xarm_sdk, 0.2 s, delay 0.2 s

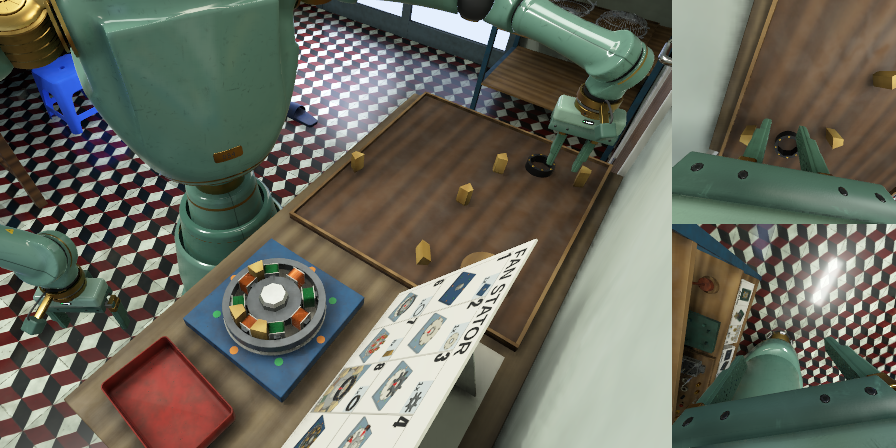R 250 -350 686, 0 0 -100, -49 -87 0, 108. L 496 559 918, -1 -2 -100, -80 -60 2, 36. Base. Camera 863 -155 1491, -57 33 -75, 48 88 1
right.set_servo_cartesian([249.9, -350.2, 686.3, 179.8, -0.1, -29.5])
right.set_gripper_position(832)
left.set_servo_cartesian([495.7, 559.3, 917.6, 178.8, -0.2, -53.2])
left.set_gripper_position(277)
base.move(0.0, 0.0, 0.0)

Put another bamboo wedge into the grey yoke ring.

right.set_servo_cartesian([250.0, -350.3, 686.2, 179.8, -0.1, -29.5])
left.set_servo_cartesian([509.0, 627.0, 910.6, 179.7, -0.1, -58.8])
left.set_gripper_position(254)
base.move(0.1, -0.1, 0.0)
